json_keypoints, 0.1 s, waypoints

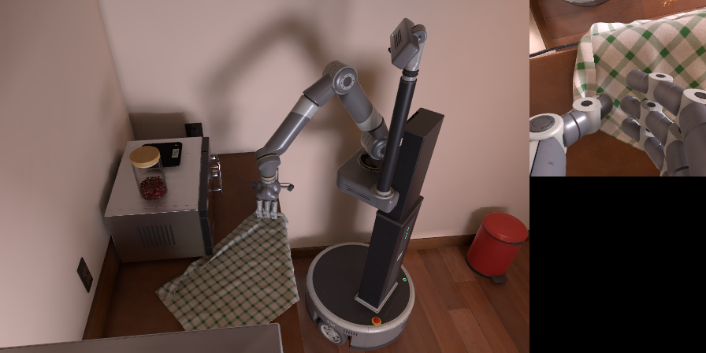R 294 450 982, 0 -1 -100, -51 86 -1, 7, tips 0 -18 176, 30 17 178, 0 13 178, -30 16 178. Camera -479 1373 2166, 50 -58 -64, -77 -64 -1
{"arm": {"points": [293.2, 451.8, 1101.6, 300.5, 438.6, 981.8, 286.5, 462.0, 981.5], "thumb": [0.0, -17.6, 175.5], "index": [30.3, 16.5, 177.7], "middle": [0.0, 12.9, 178.1], "ring": [-30.3, 15.8, 177.6]}}

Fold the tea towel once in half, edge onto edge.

{"arm": {"points": [292.2, 452.7, 1101.6, 300.3, 439.4, 981.9, 287.2, 461.3, 981.4], "thumb": [0.0, -15.8, 175.5], "index": [30.3, 15.4, 178.7], "middle": [0.0, 12.7, 178.1], "ring": [-30.3, 14.3, 177.6]}}
